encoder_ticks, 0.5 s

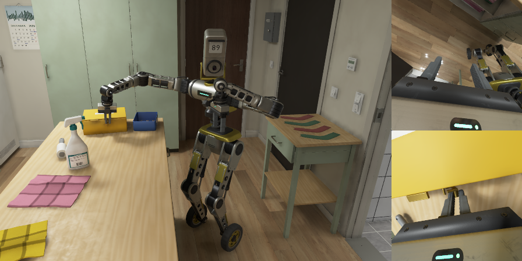R joints 105 48 -114 62 -85 88 -49, 535 -434 92, -3 -18 -98, -87 49 -6, 12. L joints 104 71 -75 112 105 -114 21, 359 330 222, 0 1 -100, -40 -92 -1, 70. Torso joints 423. Base. Camera 1404 1195 746, -66 -65 -37, -70 71 1
3243,2597,750,2751,1084,3044,1494,12,3232,2860,1191,3322,3247,750,2285,70,423,0,0,2048

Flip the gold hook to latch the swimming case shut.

3231,2567,755,2685,1096,3058,1457,9,3232,2858,1190,3321,3247,750,2286,70,423,0,0,2048
